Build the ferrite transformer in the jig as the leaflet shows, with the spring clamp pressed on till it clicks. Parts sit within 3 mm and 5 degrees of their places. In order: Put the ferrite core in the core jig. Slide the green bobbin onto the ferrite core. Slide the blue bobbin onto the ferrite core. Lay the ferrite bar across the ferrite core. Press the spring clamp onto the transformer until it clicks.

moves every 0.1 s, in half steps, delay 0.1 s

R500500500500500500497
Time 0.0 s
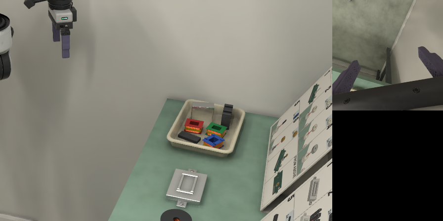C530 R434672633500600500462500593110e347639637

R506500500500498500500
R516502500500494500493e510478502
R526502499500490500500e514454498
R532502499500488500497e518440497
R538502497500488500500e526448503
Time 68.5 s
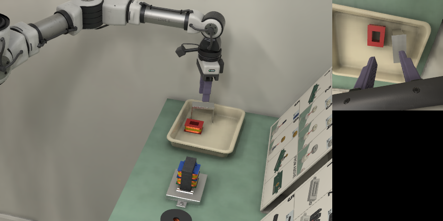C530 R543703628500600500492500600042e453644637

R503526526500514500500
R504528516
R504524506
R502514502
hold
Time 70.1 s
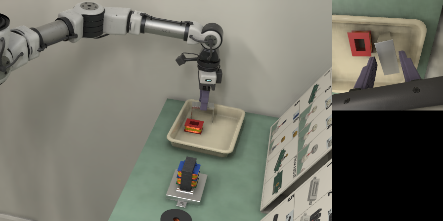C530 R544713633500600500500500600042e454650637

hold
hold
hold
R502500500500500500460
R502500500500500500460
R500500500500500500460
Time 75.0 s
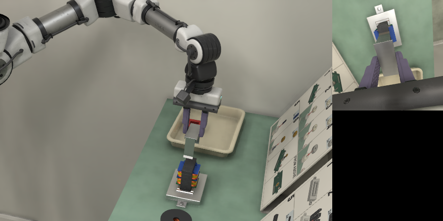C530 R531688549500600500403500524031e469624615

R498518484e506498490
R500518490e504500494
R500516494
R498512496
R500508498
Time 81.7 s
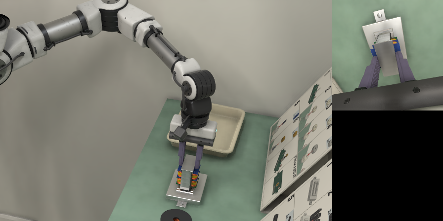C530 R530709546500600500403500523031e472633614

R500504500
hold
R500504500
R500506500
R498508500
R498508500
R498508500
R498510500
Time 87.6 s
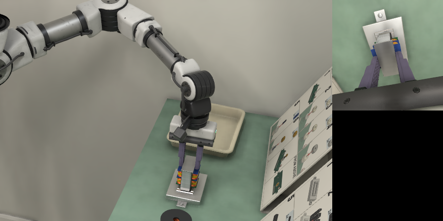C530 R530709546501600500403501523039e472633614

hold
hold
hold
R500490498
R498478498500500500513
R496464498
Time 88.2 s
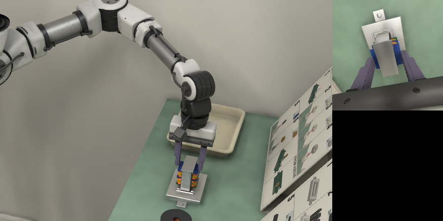C530 R530708546500600500403500523050e472632614

R494454500500500500525
R492446504
R490440504500500500527e486464504
R484438506
R480440503500500500512e484476510
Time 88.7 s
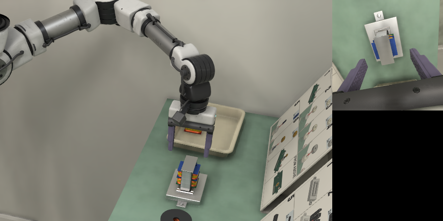C530 R528695547500600500403500523087e469625615

R478448503e486490514
R478454503500500500511e490498514
R478464503e490496512
R480476503e490496510
R488488502
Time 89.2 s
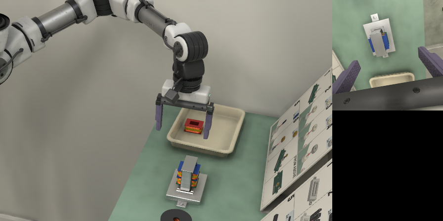C530 R522684548500600500403501522110e465623619

hold
hold
hold
hold
hold
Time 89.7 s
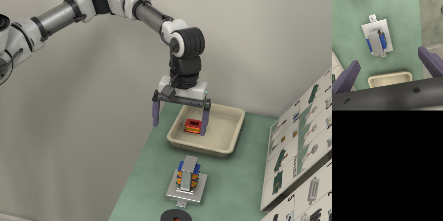C530 R521683548500600500403500522110e465623619

hold
hold
hold
hold
hold
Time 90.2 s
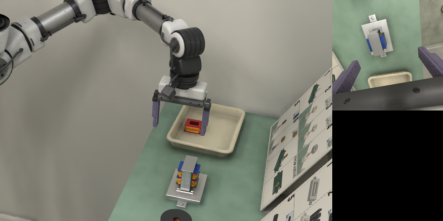C530 R521683548500600500403500522110e465623619

done
